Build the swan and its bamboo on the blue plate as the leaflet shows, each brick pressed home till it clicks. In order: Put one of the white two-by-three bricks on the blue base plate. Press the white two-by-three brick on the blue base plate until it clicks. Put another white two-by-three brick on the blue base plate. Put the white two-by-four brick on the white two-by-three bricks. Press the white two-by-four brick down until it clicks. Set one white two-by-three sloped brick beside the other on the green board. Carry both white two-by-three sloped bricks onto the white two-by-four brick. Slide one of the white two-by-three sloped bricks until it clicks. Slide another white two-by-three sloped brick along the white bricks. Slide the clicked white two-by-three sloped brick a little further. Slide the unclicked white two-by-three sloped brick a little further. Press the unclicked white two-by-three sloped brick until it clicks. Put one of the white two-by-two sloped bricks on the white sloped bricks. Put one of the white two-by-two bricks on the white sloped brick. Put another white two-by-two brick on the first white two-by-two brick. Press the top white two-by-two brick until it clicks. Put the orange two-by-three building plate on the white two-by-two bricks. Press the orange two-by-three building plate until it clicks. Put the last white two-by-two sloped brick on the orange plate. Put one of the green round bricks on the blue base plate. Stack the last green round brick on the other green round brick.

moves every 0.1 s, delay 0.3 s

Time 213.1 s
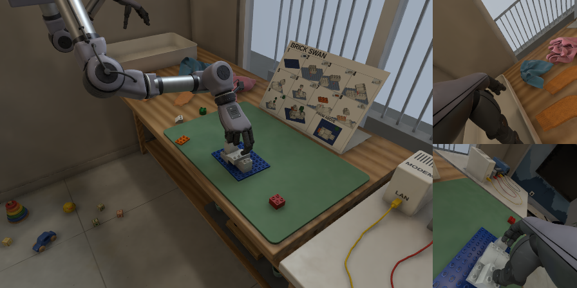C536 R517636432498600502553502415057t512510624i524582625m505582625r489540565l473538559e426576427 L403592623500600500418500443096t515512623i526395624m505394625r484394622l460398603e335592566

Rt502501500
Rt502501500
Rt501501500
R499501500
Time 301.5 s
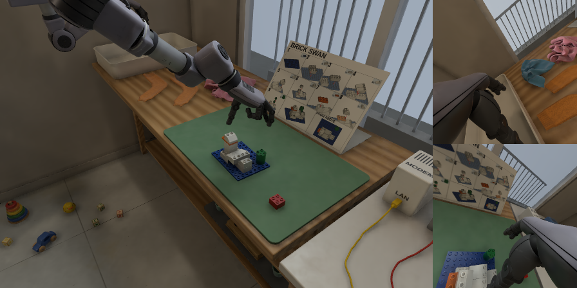C536 R524614432500600500600500500096t515488623i526604625m505606625r489540566l473538559e439523395 L401592624500600500418500443096t515512623i526395624m505394625r484394622l460398603e335592567

R500476500e505472502 L500477500e501479501
R500471499e504473502 L500472500e503477502
R499472499e502476501 L500473500e502477502
R498475499e500478500 L500477500e501478501
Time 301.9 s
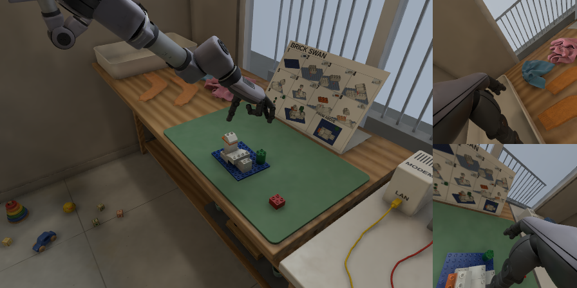C536 R524609432500600500600500500096t515488623i526604625m505606625r489540566l473538559e441514396 L401586624500600500418500443096t515512623i526395624m505394625r484394622l460398603e335585568

R497476498e500478500 L499479500e500478500
R498475498e500478500 L500478500e500478500
R498475499e500478500 L500478500e500478500
R498477499e500477500 L500479500e499478499
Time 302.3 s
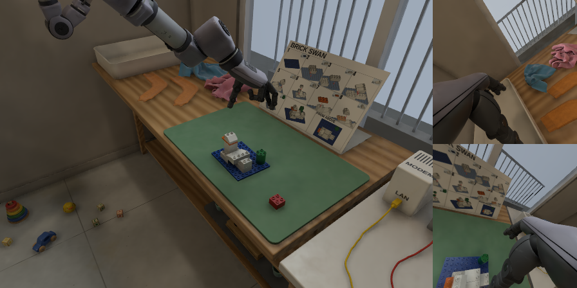C536 R524598432500600499600500499096t515488623i526604625m505606625r489540566l473538559e441503396 L401575624500600500418500443096t515512623i526395624m505394625r484394622l460398603e335575568

R498481499e495485498 L500483500e497478497
R498489499e495493498 L500490500
R499497500
hold
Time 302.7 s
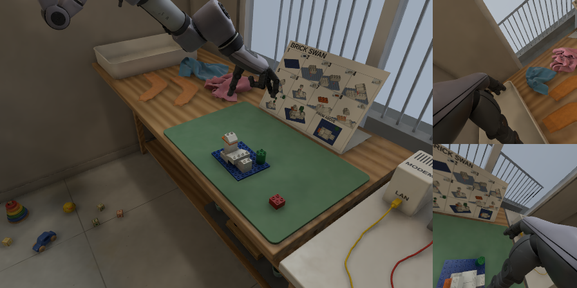C536 R524588432500600499600500500096t515488623i526604625m505606625r489540566l473538559e440495396 L401566624500600500418500443096t515512623i526395624m505394625r484394622l460398603e335565568

hold
hold
L500500500
hold
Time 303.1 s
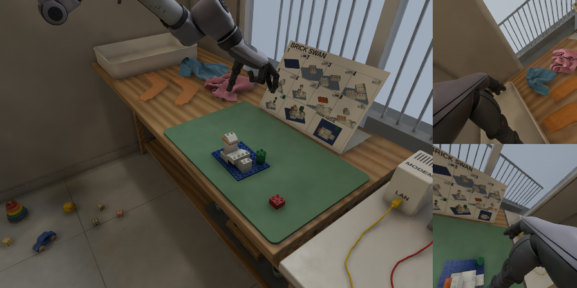C536 R523587432500600500600500500096t515488623i526604625m505606625r489540566l473538559e439495395 L401564624500600500418500443096t515512623i526395624m505394625r484394622l460398603e335564567

hold
hold
hold
hold
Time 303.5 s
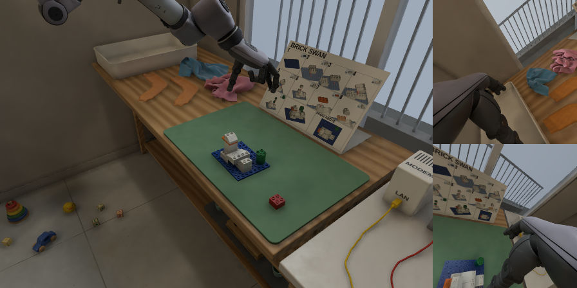C536 R524587432500600500600500500096t515488623i526604625m505606625r489540566l473538559e439495395 L401564624500600500418500443096t515512623i526395624m505394625r484394622l460398603e335564567

hold
hold
hold
hold
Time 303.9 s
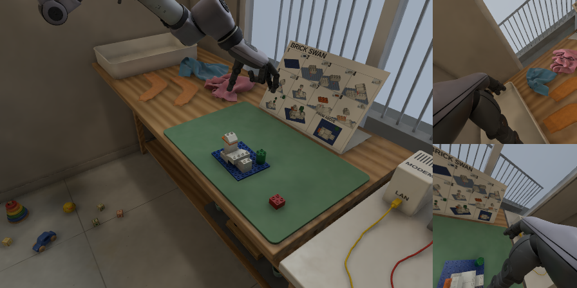C536 R523587432500600500600500500096t515488623i526604625m505606625r489540566l473538559e439495395 L401564624500600500418500443096t515512623i526395624m505394625r484394622l460398603e335564567

hold
hold
hold
hold
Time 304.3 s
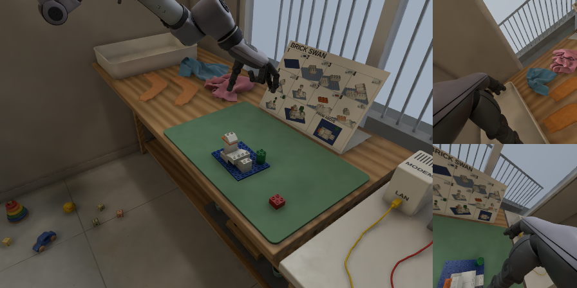C536 R523587432500600500600500500096t515488623i526604625m505606625r489540566l473538559e439495395 L401564624500600500418500443096t515512623i526395624m505394625r484394622l460398603e335564567

done
